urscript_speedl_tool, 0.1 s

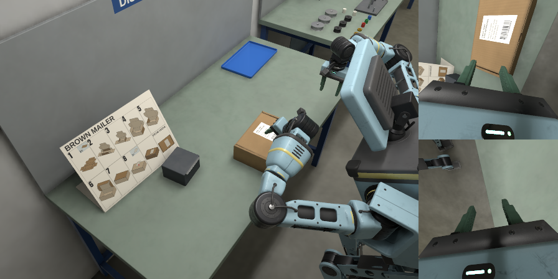R 513 910 1176, -1 100 0, -82 -1 58, 59. L 231 923 903, -32 78 54, 67 59 -45, 52. Base. Camera 1102, -1 72 70, 100 2 0

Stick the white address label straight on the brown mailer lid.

speedl(in_tool([0.000, 0.000, 0.000, 0.00, 0.00, 0.00]), a=5) # right
rq_move(118) # right
speedl(in_tool([-0.125, 0.071, -0.196, -0.09, 0.00, -0.02]), a=5) # left
rq_move(119) # left
set_base([0.000, 0.000, 0.00])
